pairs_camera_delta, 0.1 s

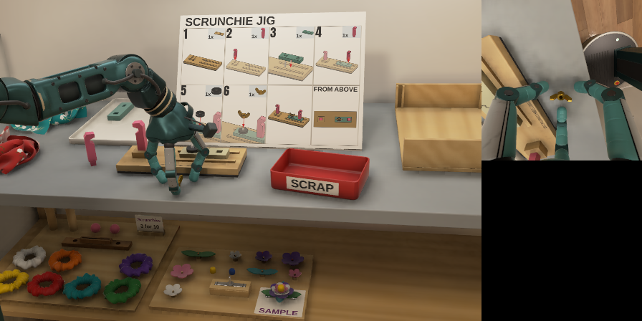R -124 38 1156, 7 90 43, -88 26 -41, 50, tips 0 -33 152, 28 16 152, -30 17 152. Camera 541, -6 -90 -43

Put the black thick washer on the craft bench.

position x=+0 y=-1 z=+0 grip=-3 thumb thumb_x=+0 thumb_y=+3 thumb_z=+0 index index_x=-2 index_y=-1 index_z=+0 middle middle_x=+3 middle_y=-2 middle_z=+0
